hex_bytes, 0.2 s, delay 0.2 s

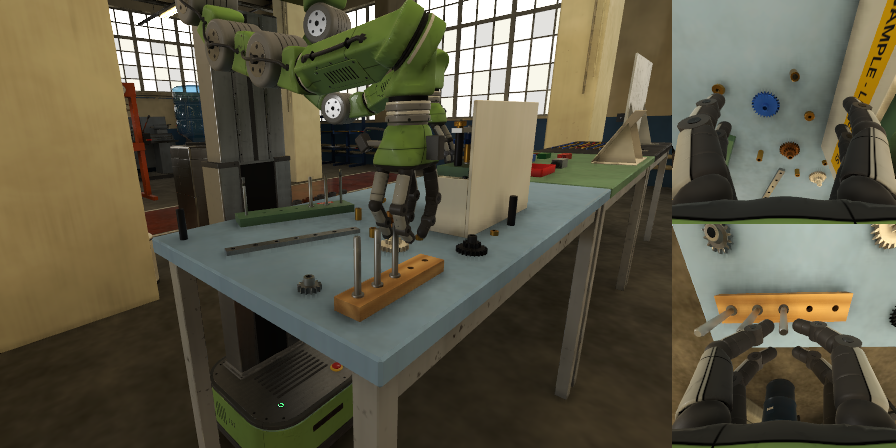R 97 156 519, 0 100 0, 69 0 72, 19, tips 19 -18 146, 18 18 146, -18 17 146, -18 -17 146. L 257 109 1065, 0 100 0, 72 0 -70, 126, tips 18 74 147, 18 -74 147, -18 -74 147, -18 74 147. Base. Camera 1118, -1 27 96, 100 3 0

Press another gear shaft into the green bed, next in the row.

800800800800800800F318008308008007D68018007D580080082A800800800800800800800000800800800800800800800800800800800800800800800
